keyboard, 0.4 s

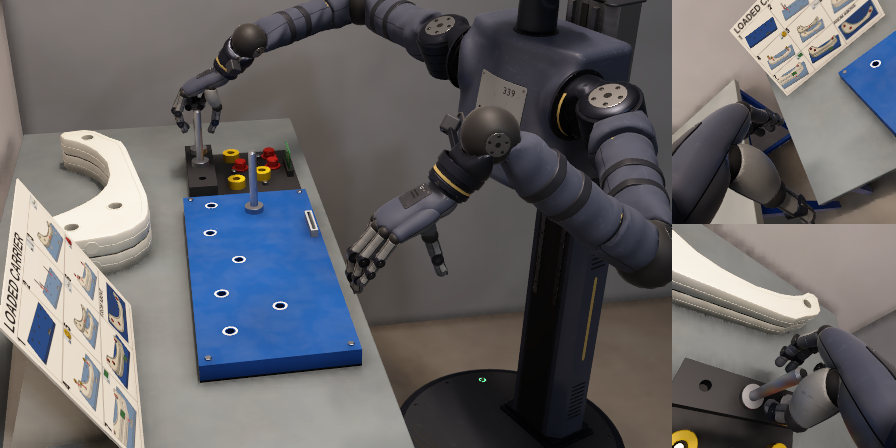R -293 785 1902, -6 100 0, -100 -6 4, 40, tips 15 19 124, 24 74 125, 6 74 125, -10 40 66, -21 39 60. L 86 646 1068, 0 100 0, 98 0 18, 96, tips 15 12 123, 21 -106 124, 4 -106 125, -13 -107 122, -28 -104 102. Base. Camera 903, 0 47 88, 100 -1 0

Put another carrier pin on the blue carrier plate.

R> a1 s1 x21 thumb 0 12 0 index 0 -11 0 middle 0 -13 0
